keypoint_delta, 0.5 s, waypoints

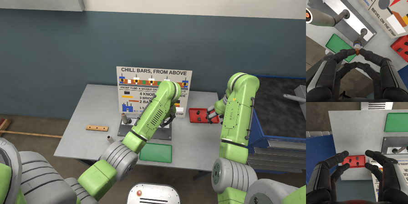R 316 625 332, 0 100 0, -100 0 8, 39, tips 18 -27 146, 18 28 146, -18 28 147, -18 -27 146. L 63 686 353, 0 100 -1, 82 0 57, 7, tips 19 12 144, 18 -11 144, -18 -4 142, -18 5 141. Base. Head 5 55. Camera 1666, 0 82 57, 100 0 0

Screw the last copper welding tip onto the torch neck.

R500500500504499499495499500t500501500i500500500m500500500r500500500 L500500498494500497504500506t500471483i501541470m500533476r500467476 B500500500 E500500
